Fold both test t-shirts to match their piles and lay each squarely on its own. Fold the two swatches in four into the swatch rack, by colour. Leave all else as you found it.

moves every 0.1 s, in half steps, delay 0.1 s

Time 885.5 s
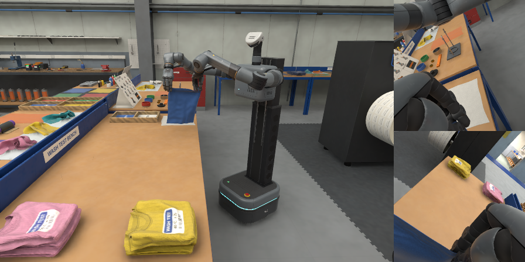C520 R458572649499600496494496400000t514545623i524552625m506552626r487548621e498550750 L508572652511599509531506405000t514453620i524446624m506443624r487449621e588551598

hold
hold
hold
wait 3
R490502513 L499504512e495496504
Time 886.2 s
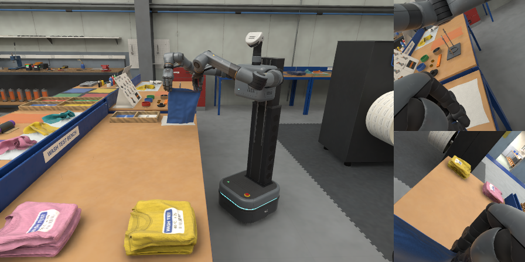C520 R458572649499600496494496400000t514545623i524552625m506552626r487548621e498550750 L508572652511599509531506405000t514453620i524446624m506443624r487449621e588551598

R487502528500502500500 L494506528e488494509
R482504544500504500500 L488506543500502497500e476496519
R479508554 L483506552500504500500e473498522
R478510556498504499500 L485508556500504500500
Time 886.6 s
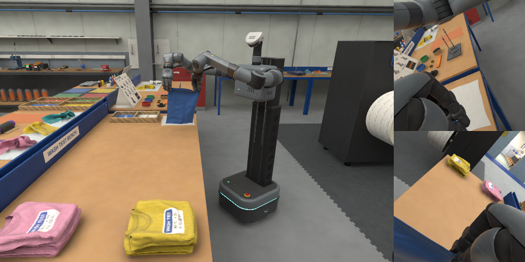C520 R456573654498600496493496400000t514545623i524552625m506552626r487548621e499551755 L506573656511599509530505405000t514453620i524446624m506443624r487449621e586550600

R480510550 L489510552
R486514545501502498500 L494514548501502498500
R489510542501502498500 L498514543
R492510544 L499514544
